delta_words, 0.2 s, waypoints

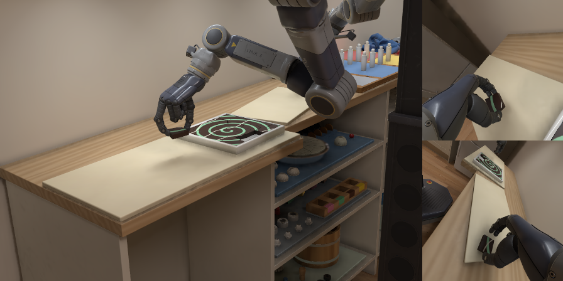R 335 487 1909, -2 100 0, -83 -1 -56, 48, tips 15 16 125, 23 78 126, 6 78 125, -10 40 66, -21 39 59. L -102 439 1328, -2 100 -1, 89 2 45, 39, tips 15 -19 124, 24 -72 125, 7 -74 125, -11 -42 56, -22 -41 51. Base. Camera 532, -1 34 94, 100 4 0

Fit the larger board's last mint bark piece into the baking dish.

R right 0 tipaway 0 open 1t500500500i500501500m500500500r500500500l499500500 L right 42 down 1 away 20 ccw 2 close 14t501491498i500504499m500504499r500500500l501501501 B500500500
